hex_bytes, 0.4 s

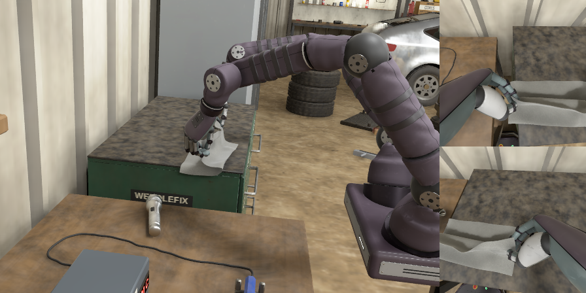R 36 441 1558, 24 78 -58, -84 47 28, 0, tips 13 43 138, 22 53 141, 4 59 139, -12 54 135, -27 55 120. L -4 435 1298, 33 78 53, 87 -47 14, 0, tips 11 -48 137, 21 -55 142, 4 -61 138, -12 -53 135, -28 -56 120. Camera 1482, 2 32 95, 100 -7 0

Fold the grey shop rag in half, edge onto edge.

7D89C58DD75974975CFFF8008008008008008008008008008008008008008008007CD6299268587168CFFFF800800800800800800800800800800800800800800800
